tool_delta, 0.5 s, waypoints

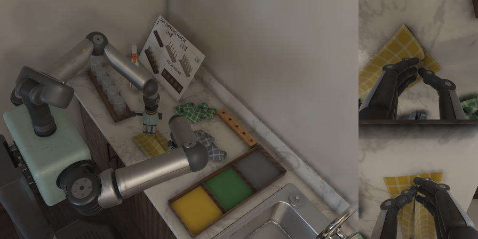R 83 1376 876, -2 100 -1, -77 -2 -64, 0, tips 0 -12 145, 23 0 145, 0 6 148, -23 -1 146. L -40 1373 1077, -1 100 -1, 10 1 100, 0, tips 0 8 143, 23 -7 146, 0 -10 146, -23 -10 146. Base. Camera 2320, 6 76 64, 100 -8 0

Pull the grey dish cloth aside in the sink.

R502494511500500500500t500507497i500500499m500492497r500499499 L495506513499501499501t500498499i500500500m500503499r500503499 B500500500
